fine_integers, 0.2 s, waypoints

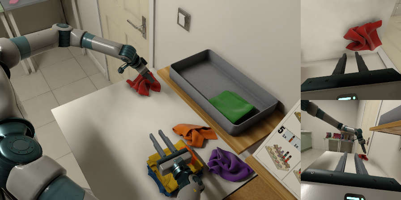R 543 -195 225, 9 100 -3, 100 -9 0, 30. L 775 219 114, 50 0 -87, 0 100 0, 35. Base. Camera 174 -720 1115, 37 58 -73, 84 -54 0
54263,-19491,22524,-13007,-11897,-12592,2992,77530,21905,11398,-64,26185,-18,3530,0,0,0

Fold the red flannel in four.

54283,-19496,22487,-12984,-11885,-12596,2992,80669,21746,6985,-13,26200,-15,3530,9,-14,-2
